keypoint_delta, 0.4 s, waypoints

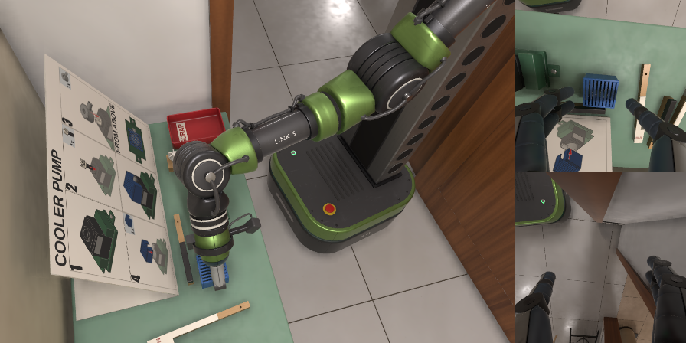R -122 910 960, 0 100 0, -89 0 -46, 126, tips 0 -75 146, 12 74 147, -12 74 147. L -26 773 258, 0 100 0, 26 0 -97, 73, tips 0 46 146, 12 -45 146, -12 -45 146. Camera 1624, 7 86 51, 100 -8 0

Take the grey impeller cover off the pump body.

R500500500500500500500500500 L495460548500501507503501494t500495500i500505500m500505500
